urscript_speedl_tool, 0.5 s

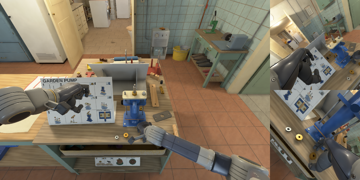R 42 697 353, 0 100 0, -29 0 96, 52, tips 15 14 125, 23 81 126, 6 82 126, -10 40 66, -21 39 59. L -206 388 342, 18 95 25, -26 29 -92, 20, tips 17 -23 106, 17 -72 108, 6 -43 74, -10 -40 66, -21 -39 60. Base. Head 0 43. Camera 718, 0 68 73, 100 0 0

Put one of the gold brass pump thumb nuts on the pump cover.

speedl(in_tool([0.000, 0.003, 0.006, 0.00, 0.00, 0.00]), a=5) # right
rq_move(145) # right
set_thumb([0.000, 0.008, -0.001]) # right
set_index([0.000, -0.008, -0.001]) # right
set_middle([0.000, -0.010, -0.001]) # right
set_ring([0.000, 0.000, 0.000]) # right
set_little([0.000, 0.000, 0.000]) # right
speedl(in_tool([0.000, 0.000, 0.000, 0.00, 0.00, 0.00]), a=5) # left
rq_move(202) # left
set_thumb([0.000, 0.000, 0.000]) # left
set_index([0.000, 0.000, 0.000]) # left
set_middle([0.000, 0.000, 0.000]) # left
set_ring([0.000, 0.000, 0.000]) # left
set_little([0.000, 0.000, 0.000]) # left
set_base([0.000, 0.000, 0.000])
set_head([0.00, 0.00])
